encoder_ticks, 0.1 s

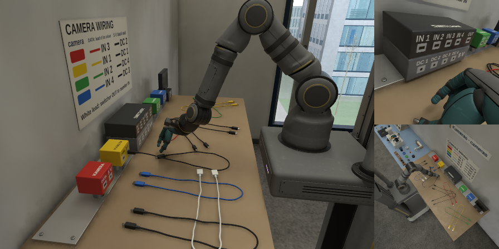R joints 10 37 11 123 50 -35 16, 523 -49 46, 45 21 -87, 44 -90 1, 17, tips 13 18 104, 13 60 105, 5 36 62. Torso joints 590. Base. Camera 315 737 495, 13 -90 -41, -99 -14 1
2161,2470,2169,3449,2612,1654,2225,17,13,18,104,13,60,105,5,36,62,590,0,0,2048

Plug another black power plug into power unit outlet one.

2202,2527,2177,3448,2474,1631,2308,17,13,19,104,13,59,105,5,37,62,590,0,0,2048
